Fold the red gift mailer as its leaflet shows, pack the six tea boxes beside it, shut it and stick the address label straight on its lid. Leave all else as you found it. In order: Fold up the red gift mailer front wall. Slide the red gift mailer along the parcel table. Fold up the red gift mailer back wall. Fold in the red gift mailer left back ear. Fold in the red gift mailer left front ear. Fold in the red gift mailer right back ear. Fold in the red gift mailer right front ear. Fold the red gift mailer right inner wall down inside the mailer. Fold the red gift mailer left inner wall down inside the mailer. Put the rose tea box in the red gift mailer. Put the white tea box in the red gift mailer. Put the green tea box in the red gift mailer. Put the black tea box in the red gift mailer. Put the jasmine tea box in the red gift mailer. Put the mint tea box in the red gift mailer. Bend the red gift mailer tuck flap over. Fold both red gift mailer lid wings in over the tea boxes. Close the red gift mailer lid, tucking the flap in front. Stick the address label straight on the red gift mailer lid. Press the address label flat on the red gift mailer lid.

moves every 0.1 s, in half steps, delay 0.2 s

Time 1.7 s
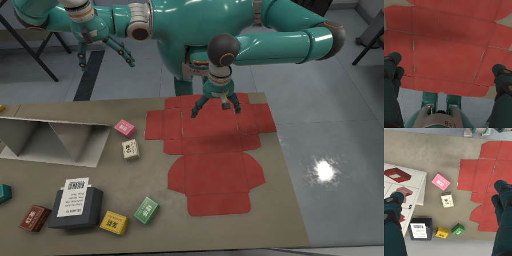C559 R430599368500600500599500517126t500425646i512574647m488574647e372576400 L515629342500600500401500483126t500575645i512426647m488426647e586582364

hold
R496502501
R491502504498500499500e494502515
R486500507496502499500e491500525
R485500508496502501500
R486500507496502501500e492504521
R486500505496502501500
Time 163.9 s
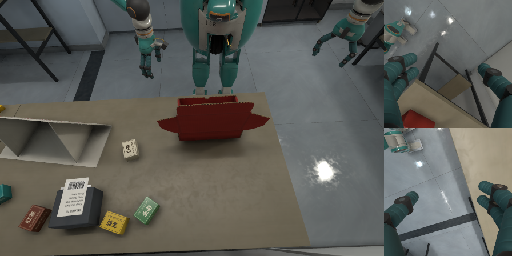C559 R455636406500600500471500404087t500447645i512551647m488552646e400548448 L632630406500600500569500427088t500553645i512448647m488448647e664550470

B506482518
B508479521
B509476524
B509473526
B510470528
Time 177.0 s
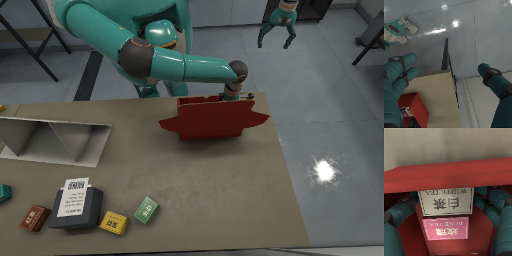C559 R531663363500600500504500400076t500451646i512544647m488544647e464576344 L582630429500600500598500480088t500553645i512448647m488448647e572550500

R457448499e466448474
R435480497t500501500
R424494496
R422494496
R424494498
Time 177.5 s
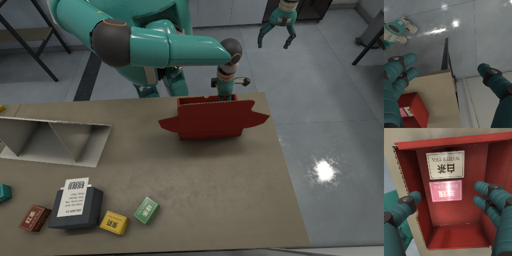C559 R521646363501600500504500400076t500452646i512546647m488545647e456561337 L582629429500600500598500479088t500553645i512448647m488448647e572550500

R424494498
R424496496
R422496496
R422496498
R424494496
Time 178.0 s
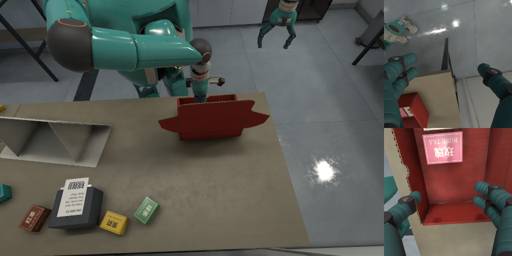C559 R500644362501600500504500400076t500452646i512546647m488545647e440556328 L582629429500600500598500480088t500553645i512448647m488448647e572550500

R425496488499504502500e438482483
R425498480499508502500
R423498477502508501500
R423500477502508501500
R423500477499508502500e423488494
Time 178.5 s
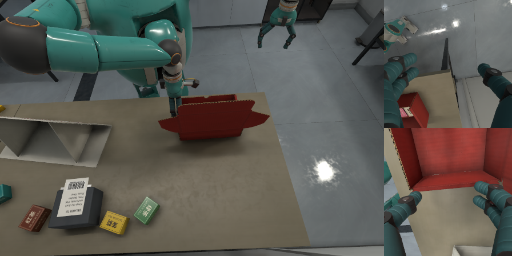C559 R479643359500600500501500400076t500452646i512546647m488545647e423551323 L582629429500600500598500480088t500553645i512448647m488448647e572550500

R426498474499508502500i500501500m500501500
R435496466500510500500
R440498455500512500500t500499500i500502500m500502500
R439498448499512502500
R440498446499512502500m500502500
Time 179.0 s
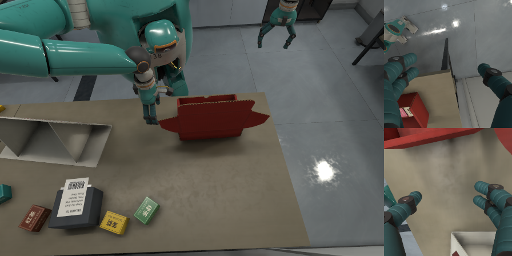C559 R459643352501600500493500400076t500452646i512546647m488546647e399549322 L582629429500600500598500480088t500553645i512448647m488448647e572550500

R442498447499514502500t500499500i500501500e423494523
R446498446500514500500t500498500i500501500
R463498436500514500500m500501500
R479504426499516502500i500502500m500502500
R488500420499516502500
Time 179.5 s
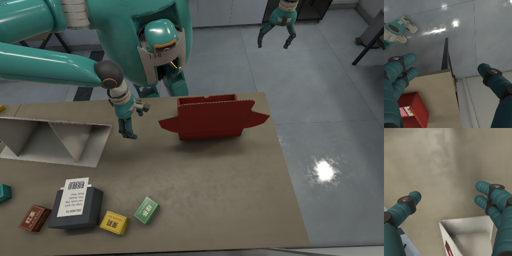C559 R443642337501600500481500402079t500451646i512548647m488548647e377549327 L582629429500600500598500480088t500553645i512448647m488448647e572550500

R490500421500514500500t500499500i500502500
R488500420500514500500
R491500419498516499500t500499500m500501500e505500495
R512502418498516499500t500499500
R530506419500516500500t500499500i500501500m500501500
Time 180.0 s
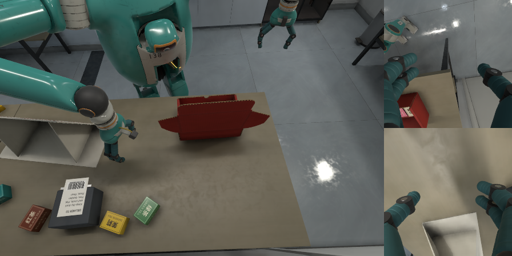C559 R439642316500600501467501406083t500450646i512549647m488549647e372551328 L582629429500600500598500480088t500553645i512448647m488448647e572550500

R539504417498516499500
R536510419498516501500t500499500i500501500m500501500
R536508421500516500500
R538506421500514500500
R536510427498508499500e566524487
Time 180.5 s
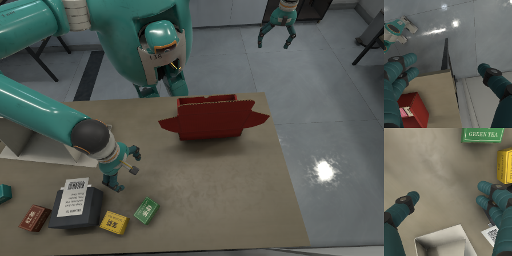C559 R445644293500600500452500412084t500449646i512550647m488550647e384554323 L582629429500600500598500480088t500553645i512448647m488448647e571549500

R536514435
R533514439
R527520447
R518508465
hold
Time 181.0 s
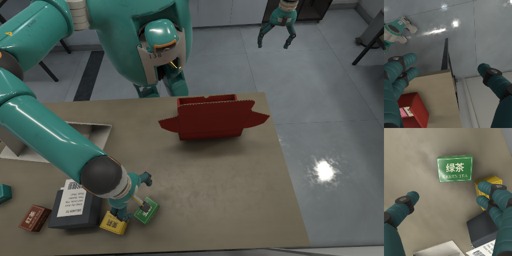C559 R455647274500600501447501415085t500448646i512550647m488550647e401563319 L581630429500600500598500479088t500553645i512448647m488448647e572550500

hold
hold
R501534496
R499566496
R499574498
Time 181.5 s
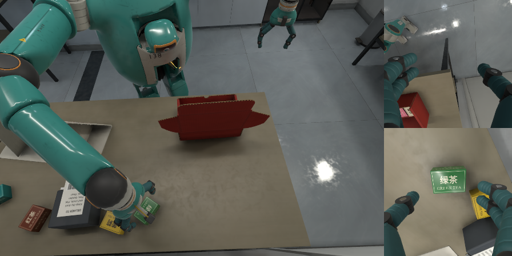C559 R457648270500600500447500415085t500448646i512550647m488550647e406565319 L581629429500600500598500480088t500553645i512448647m488448647e572550500

R501556498t500501500m500499500
R500542500t500505500i500497500m500497500
R500528500t500501500i500501500m500499500
Rt500504500i500497500m500497500
Rt500499500i500499500m500501500
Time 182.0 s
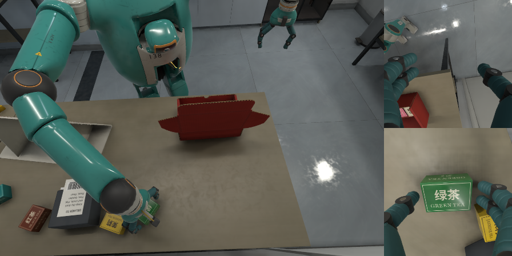C559 R457664269500600500447500415083t500449646i512550647m488550647e409575318 L581629429500600500598500480088t500553645i512448647m488448647e572550500

R500500500t500502500i500496500m500496500
Rt500503500i500495500m500495500
hold
Rt500503500i500497500
Ri500498500
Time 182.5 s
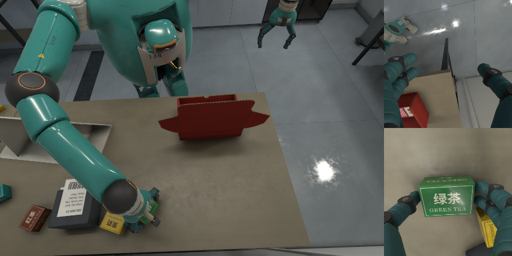C559 R457665269500600500447500415075t500453646i512546647m488545647e410576318 L582629429500600500598500480088t500553645i512448647m488448647e572550500

Rt500499500m500498500
Rt500505500i500494500m500494500
Rt500502500i500498500m500498500
Rt500506500i500496500m500496500
Rt500511499i500493499m500493499
Rt500514498i500490499m500490499
Rm500490499
Rt500514498i500488499m500488499
Rm500487499
hold
R500496500t500514498
R500476500
R497452503
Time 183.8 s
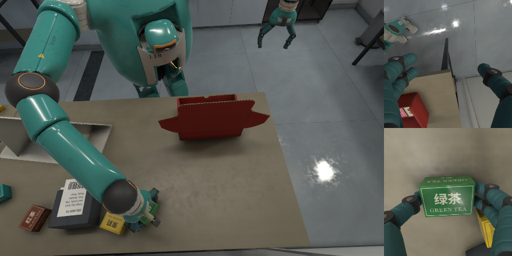C559 R457665269500600500447500415064t500459645i512540647m488540647e410576318 L582629429500600500598500480088t500553645i512448647m488448647e572550500

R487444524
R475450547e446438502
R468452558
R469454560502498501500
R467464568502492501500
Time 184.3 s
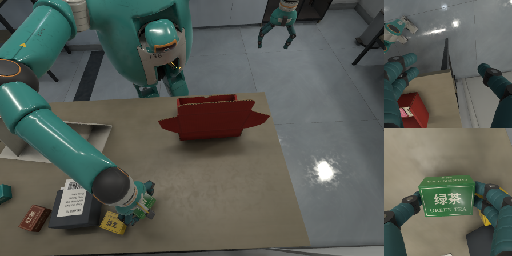C559 R455654274500600500447500415064t500459645i512540647m488540647e402566319 L582629429500600500598500480088t500553645i512448647m488448647e572550500

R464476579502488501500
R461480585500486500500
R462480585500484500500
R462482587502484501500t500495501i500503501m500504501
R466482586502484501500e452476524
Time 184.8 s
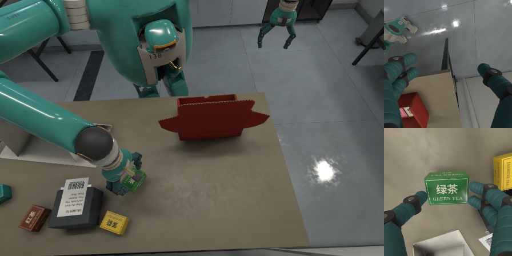C559 R445645294501600499454500411050t500467645i512534646m488533646e383554323 L582629429500600500598500480088t500553645i512448647m488448647e572550500

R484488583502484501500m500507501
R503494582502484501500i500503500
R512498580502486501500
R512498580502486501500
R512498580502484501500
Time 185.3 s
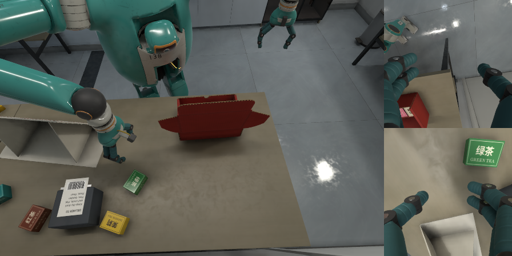C559 R439642318501600499468500405057t500462645i512536647m488536647e373550328 L581629429500600500598500480088t500553645i512448647m488448647e572550500

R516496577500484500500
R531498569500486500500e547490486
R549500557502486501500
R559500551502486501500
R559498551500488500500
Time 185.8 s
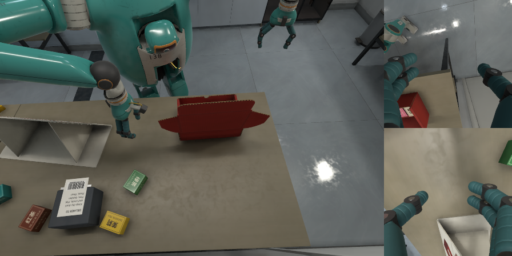C559 R444641338501600499481499402058t500462645i512537647m488537647e379548326 L581629429500600500598500480088t500553645i512448647m488448647e572550500

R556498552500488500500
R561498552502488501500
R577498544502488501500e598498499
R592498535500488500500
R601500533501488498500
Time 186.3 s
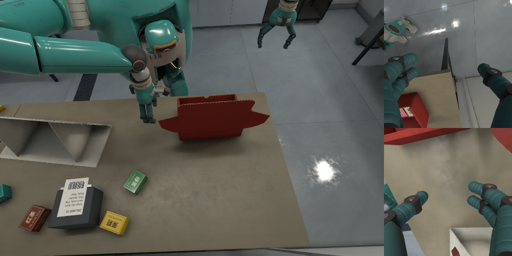C559 R460641353500600500494500400058t500462645i512537647m488537647e401548322 L581629429500600500598500480088t500553645i512448647m488448647e572550500

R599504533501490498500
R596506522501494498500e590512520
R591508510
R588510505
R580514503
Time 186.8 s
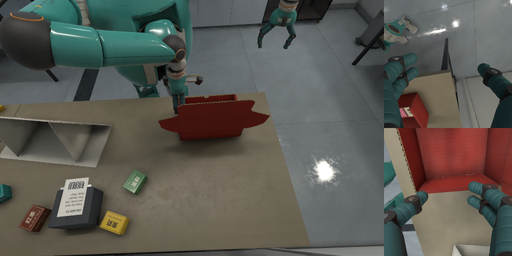C559 R486641361500600500503500400058t500462645i512537647m488537647e429550325 L582629429500600500598500480088t500553645i512448647m488448647e572550500

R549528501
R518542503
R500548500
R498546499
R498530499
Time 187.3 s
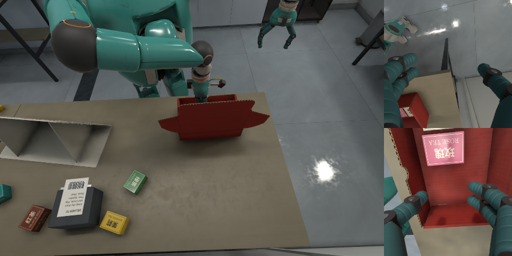C559 R503646362500600501503501400058t500462645i512537647m488537647e443558330 L582629429500600500598500480088t500553645i512448647m488448647e572550500

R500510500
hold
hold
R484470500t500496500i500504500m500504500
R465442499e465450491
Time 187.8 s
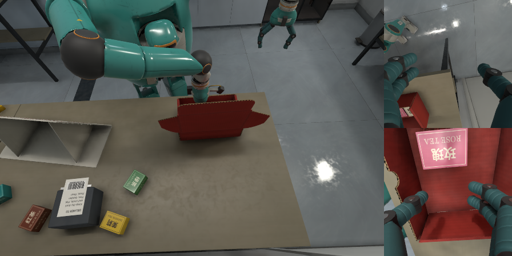C559 R503654362500600500503500400058t500462645i512537647m488537647e444562330 L582629429500600500598500480088t500553645i512448647m488448647e572550500

R447450496t500495500i500505500m500505500
R436478497m500504500
R433488496t500497500i500503500m500504500
R429488493t500496500i500504500m500504500
R418490482499504502500
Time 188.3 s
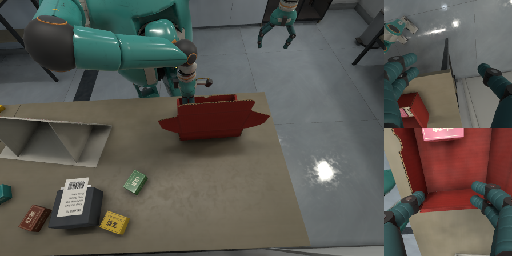C559 R492645362501600500503500400067t500457645i512542647m488541647e435553327 L581629429500600500598500480088t500553645i512448647m488448647e572550500

R404494472499510502500t500496500i500504500m500503500
R397498466500514500500e396484486
R400498465502514501500m500503500
R416498459501512502500
R434498451499512502500t500499500i500502500
